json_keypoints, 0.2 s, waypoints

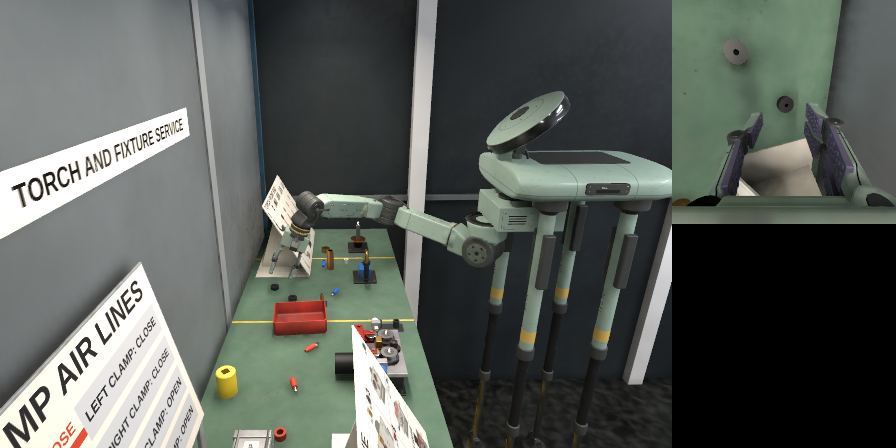R 890 21 71, 40 1 -92, 92 -1 40, 54. Base. Camera 712 1342 730, 0 -94 -35, -100 0 -1
{"arm": {"points": [842.3, 19.7, 180.6, 856.2, 21.4, 55.8, 924.0, 20.9, 85.3]}, "base": [0.0, 0.0, 0.000]}

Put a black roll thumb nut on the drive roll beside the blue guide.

{"arm": {"points": [841.0, 21.1, 176.4, 855.4, 22.5, 51.7, 923.1, 21.9, 81.4]}}
